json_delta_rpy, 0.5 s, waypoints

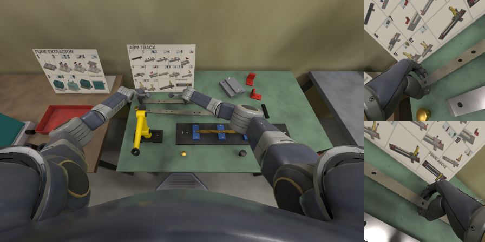R 641 -26 15, 0 0 -100, 100 -1 0, 23, tips 15 26 124, 24 65 125, 6 65 125, -10 40 64, -21 40 58. L 642 271 15, 0 0 -100, -100 1 0, 23, tips 15 -28 124, 23 -65 125, 6 -65 125, -10 -41 62, -21 -39 57. Base. Head 0 62. Camera 99 1 745, 47 0 -88, 0 -100 0

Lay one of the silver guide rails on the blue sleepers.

{"right": {"position": {"x": 0.3, "y": -0.1, "z": 15.1}, "grip": 0.09, "thumb": {"thumb_x": 1.9, "thumb_y": 20.1, "thumb_z": -5.8}, "index": {"index_x": -1.7, "index_y": -10.5, "index_z": -2.9}, "middle": {"middle_x": -0.2, "middle_y": -9.1, "middle_z": -3.5}, "ring": {"ring_x": 0.1, "ring_y": 0.0, "ring_z": -5.4}, "little": {"little_x": 0.7, "little_y": 1.0, "little_z": -3.9}}, "left": {"position": {"x": 0.6, "y": 0.1, "z": 14.0}, "rotation": {"roll": 0.0, "pitch": -0.1, "yaw": 0.0}, "grip": 0.08, "thumb": {"thumb_x": 2.2, "thumb_y": -20.2, "thumb_z": -5.8}, "index": {"index_x": -0.7, "index_y": 10.9, "index_z": -2.6}, "middle": {"middle_x": -0.4, "middle_y": 9.0, "middle_z": -3.5}, "ring": {"ring_x": 0.1, "ring_y": -0.4, "ring_z": -5.1}, "little": {"little_x": 0.1, "little_y": -0.6, "little_z": -3.8}}, "base": {"forward": 0.1, "left": -0.2, "turn_left": 0.0}, "head": {"pan": 0.0, "tilt": -0.1}}
